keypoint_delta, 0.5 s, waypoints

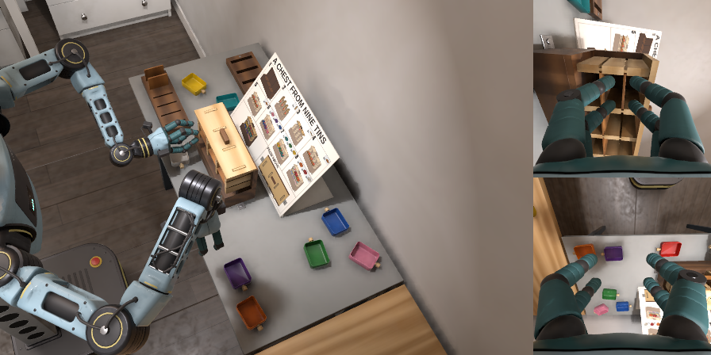R -64 1062 461, 0 100 0, -42 0 91, 60, tips 19 -38 131, 19 38 131, -19 38 131, -19 -38 131. L -131 1213 864, 88 7 47, 4 -100 7, 18, tips 19 17 131, 19 -17 131, -19 -17 131, -19 17 131. Base. Camera 1352, 7 86 51, 100 -8 0

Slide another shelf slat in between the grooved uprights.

R499500500502499496498499505t500500500i500500500m500500500r500500500 L471462561439606553437586523t500499500i500500500m500500500r500500500 B500500500
